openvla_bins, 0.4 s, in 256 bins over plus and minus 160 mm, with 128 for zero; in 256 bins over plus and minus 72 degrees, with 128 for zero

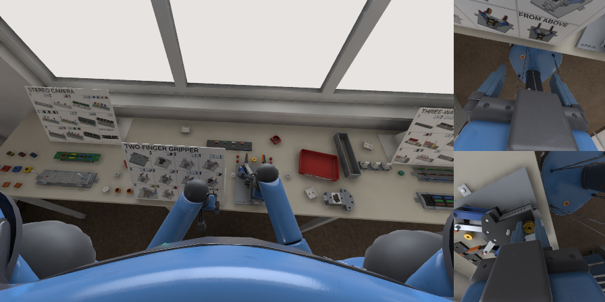R 134 193 826, -1 51 86, -25 83 -50, 24. L -92 239 760, 0 52 86, 100 6 -4, 94. Base. Camera 886, 0 -51 -86

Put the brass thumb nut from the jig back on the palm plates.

128 128 128 128 165 189 104 128 128 128 128 128 128 255 128 128 128
